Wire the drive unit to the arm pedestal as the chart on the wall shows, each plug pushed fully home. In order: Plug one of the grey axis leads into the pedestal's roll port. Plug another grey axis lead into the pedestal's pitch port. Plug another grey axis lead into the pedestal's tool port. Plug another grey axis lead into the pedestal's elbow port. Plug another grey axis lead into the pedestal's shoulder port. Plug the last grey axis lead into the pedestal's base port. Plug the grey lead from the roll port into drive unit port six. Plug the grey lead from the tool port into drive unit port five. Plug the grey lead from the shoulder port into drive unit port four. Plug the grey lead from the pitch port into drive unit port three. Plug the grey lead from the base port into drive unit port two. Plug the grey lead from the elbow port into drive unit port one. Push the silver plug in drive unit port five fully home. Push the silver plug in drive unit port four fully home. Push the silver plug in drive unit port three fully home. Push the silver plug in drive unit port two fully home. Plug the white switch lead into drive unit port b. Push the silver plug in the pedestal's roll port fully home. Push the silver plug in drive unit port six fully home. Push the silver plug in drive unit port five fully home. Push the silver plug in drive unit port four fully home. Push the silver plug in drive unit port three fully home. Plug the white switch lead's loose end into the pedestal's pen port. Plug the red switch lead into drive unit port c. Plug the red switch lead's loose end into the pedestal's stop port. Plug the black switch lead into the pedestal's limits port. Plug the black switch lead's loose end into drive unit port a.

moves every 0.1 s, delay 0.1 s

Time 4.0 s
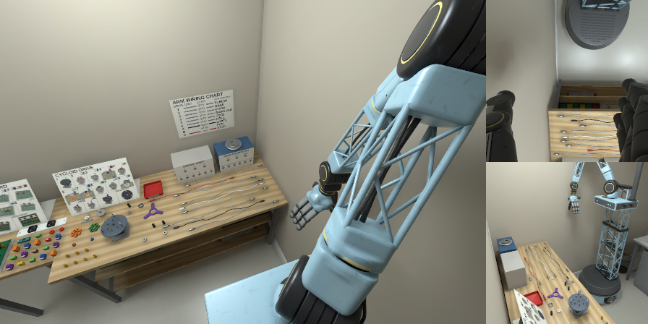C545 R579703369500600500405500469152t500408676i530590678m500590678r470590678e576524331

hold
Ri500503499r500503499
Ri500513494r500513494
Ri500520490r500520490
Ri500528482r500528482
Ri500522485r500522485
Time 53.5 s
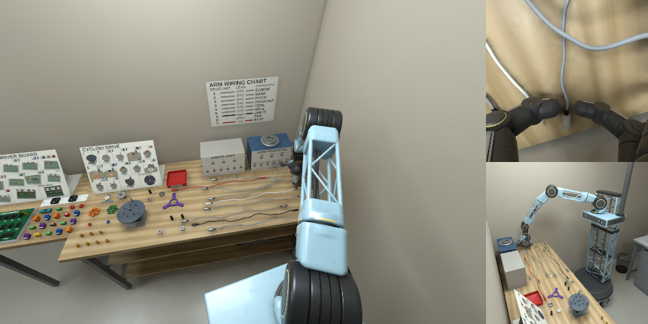C545 R585764470510599504521493597016t500479658i530624657m500519660r470623658e565604395

R499511498
R502514498
R505510500
R510506500500496500500
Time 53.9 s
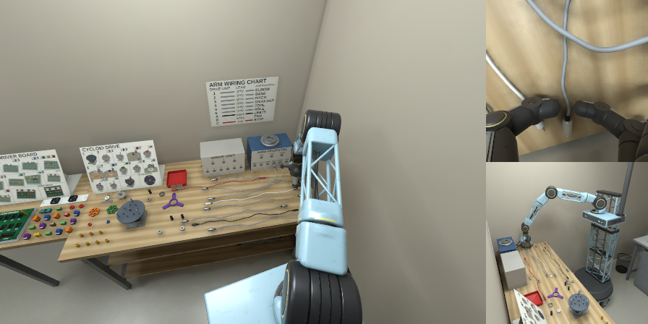C546 R586769469510599504521494597016t500479658i530624657m500519660r470623658e566608396

R513503500500492500500
R514501499501491500500
R512501498501492500500
R507501499
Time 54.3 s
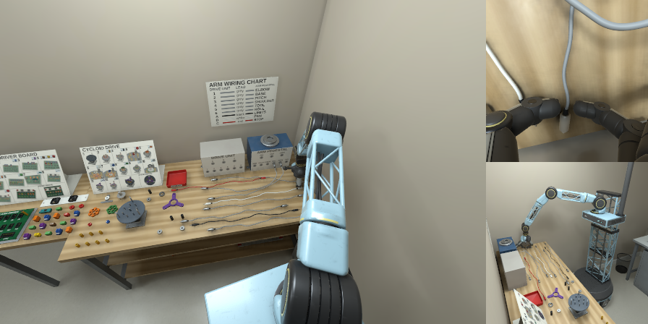C545 R591770469509599506510493599016t500479658i530624657m500519660r470623658e571609395

hold
R500500500
hold
hold
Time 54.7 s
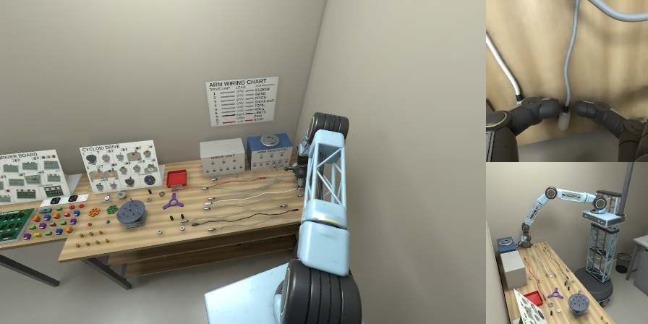C545 R592770469509599506509493599016t500479658i530624657m500519660r470623658e572609394

hold
hold
Rt500502500m500498500
Rt500505500m500495500
hold
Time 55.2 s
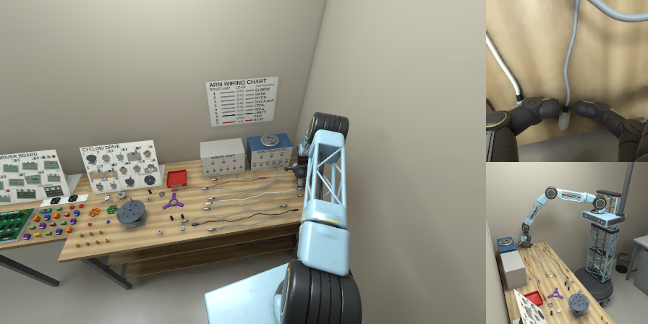C545 R592770469509599506509493599016t500479658i530624657m500519660r470623658e572609394

Rt500504500m500495500
Rt500504500m500495500
Rm500495500
Rt500504500m500495500
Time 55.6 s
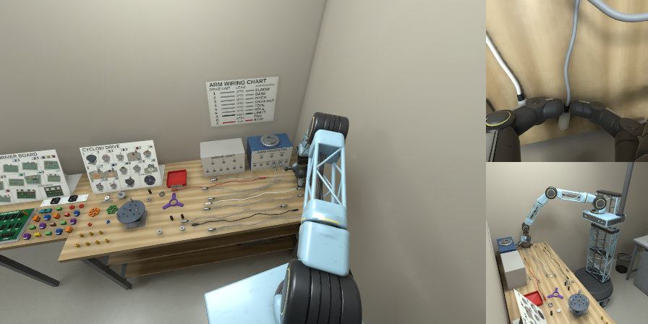C545 R592770469509599506509493599005t500484658i530624657m500513660r470623658e572609394

Rt500499500m500495500
Rt500503498i500499501m500495497r500501499
Ri500497503m500494497r500499501
Rt500504498i500496503r500498501
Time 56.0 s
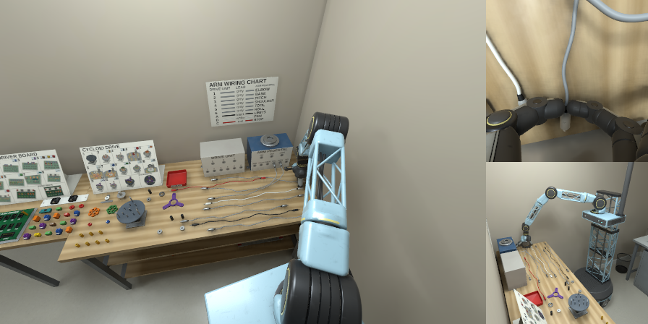C545 R592770469509599506509493599001t500485658i530624657m500509660r470623659e572609394

Rt500504498r500498501
Rr500499501
Ri500502498r500497503
hold
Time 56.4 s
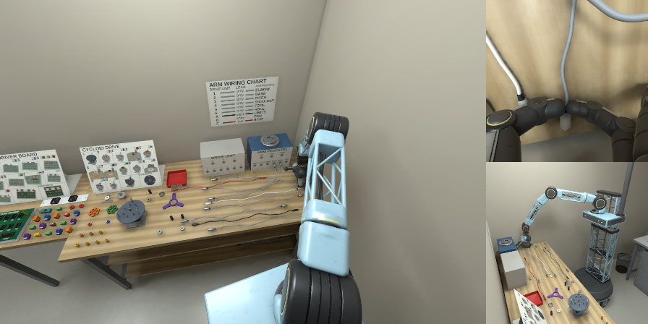C545 R592770469509599506509493599000t500486658i530616665m500509660r470621660e572609394

Rr500499501
R500499500r500501499
R500497500
R500495500
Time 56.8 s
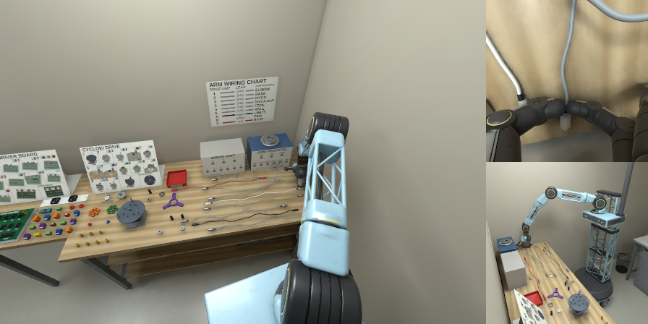C545 R592770469509599506509493599000t500486658i530615665m500509660r470619662e572609394

R500492499
R499488497
R497484490
R496483485
